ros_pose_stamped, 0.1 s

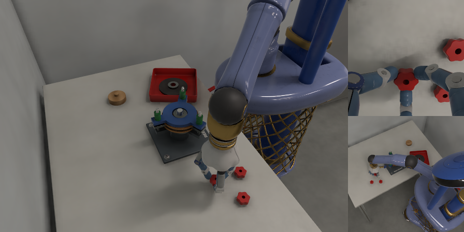R 435 411 35, 0 0 -100, -62 78 0, 26, tips 0 -21 145, 18 10 145, -19 11 145. Camera 673 758 647, -25 -68 -69, -94 35 -1
pose: {position: {x: 0.4347, y: 0.4111, z: 0.0350}, orientation: {x: 0.329, y: -0.944, z: 0.000, w: 0.002}}
gripper: {position: 0.0263}
thumb: {thumb_x: 0.0000, thumb_y: -0.0211, thumb_z: 0.1454}
index: {index_x: 0.0181, index_y: 0.0103, index_z: 0.1450}
middle: {middle_x: -0.0186, middle_y: 0.0110, middle_z: 0.1451}

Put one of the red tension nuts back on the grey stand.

pose: {position: {x: 0.4347, y: 0.4112, z: 0.0437}, orientation: {x: 0.329, y: -0.944, z: 0.000, w: 0.002}}
gripper: {position: 0.0117}
thumb: {thumb_x: 0.0000, thumb_y: -0.0107, thumb_z: 0.1411}
index: {index_x: 0.0051, index_y: 0.0033, index_z: 0.1390}
middle: {middle_x: -0.0051, middle_y: 0.0036, middle_z: 0.1387}
